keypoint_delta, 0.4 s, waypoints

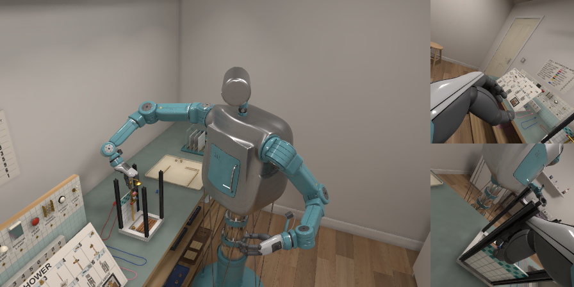R -360 931 1292, 5 100 -4, 93 -6 -37, 9, tips 15 35 125, 21 59 125, 4 59 125. L 155 844 872, -84 26 48, 50 0 87, 31, tips 15 -23 125, 21 -70 125, 4 -70 125. Base. Camera 1125, 3 46 89, 100 -6 0

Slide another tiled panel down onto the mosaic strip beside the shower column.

R497345496497501502506500499t500500500i500500500m500501500 L500500500498500496502500504t500500500m500500500 B500500500
